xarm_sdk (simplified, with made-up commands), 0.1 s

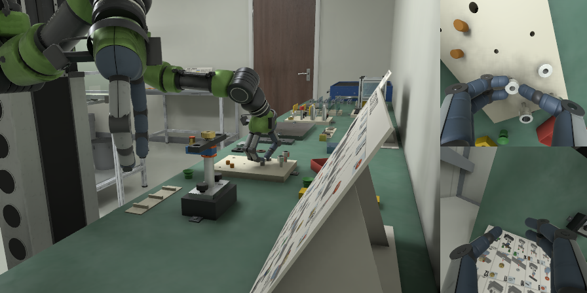R 442 -348 212, 0 0 -100, -50 87 0, 38, tips 0 -28 145, 12 27 147, -12 27 147. L 425 285 31, 0 0 -100, 50 86 0, 14, tips 0 16 129, 12 -15 131, -12 -15 131. Base. Camera 711 -693 313, -39 89 -23, 92 39 -3
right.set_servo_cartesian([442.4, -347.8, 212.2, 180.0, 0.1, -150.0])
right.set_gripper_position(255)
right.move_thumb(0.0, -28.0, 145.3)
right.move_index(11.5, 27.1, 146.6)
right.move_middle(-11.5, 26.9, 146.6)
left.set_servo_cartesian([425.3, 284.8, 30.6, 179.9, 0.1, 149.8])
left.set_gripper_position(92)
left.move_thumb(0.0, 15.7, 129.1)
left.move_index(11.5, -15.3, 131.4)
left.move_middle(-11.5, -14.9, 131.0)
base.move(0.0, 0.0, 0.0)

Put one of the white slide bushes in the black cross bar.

right.set_servo_cartesian([442.2, -347.7, 212.3, 180.0, 0.1, -150.0])
right.move_thumb(0.0, -28.2, 145.8)
right.move_index(11.5, 26.7, 146.3)
right.move_middle(-11.5, 26.8, 146.6)
left.set_servo_cartesian([425.2, 284.5, 38.1, 179.9, 0.0, 149.7])
left.set_gripper_position(0)
left.move_thumb(0.0, 12.9, 127.9)
left.move_index(11.5, -12.3, 129.4)
left.move_middle(-11.5, -12.9, 129.1)
